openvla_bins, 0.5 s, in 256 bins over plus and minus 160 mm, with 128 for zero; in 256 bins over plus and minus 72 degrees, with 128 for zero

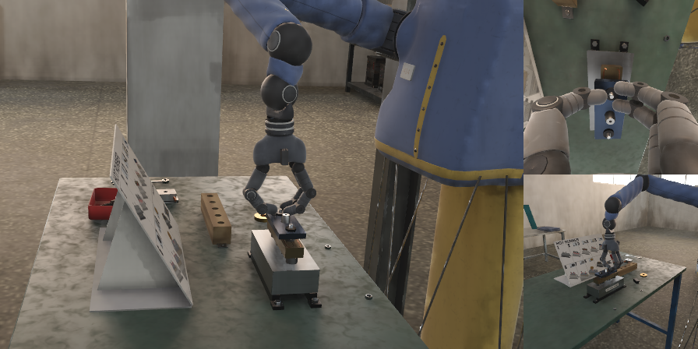R 39 83 1377, 1 95 30, 98 -7 19, 8, tips 0 -17 158, 15 14 160, -15 14 160. Base. Camera 604, 5 -96 -29

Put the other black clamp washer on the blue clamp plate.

128 128 128 128 128 128 18 128 124 129 128 132 130 128 132 130 128 128 128
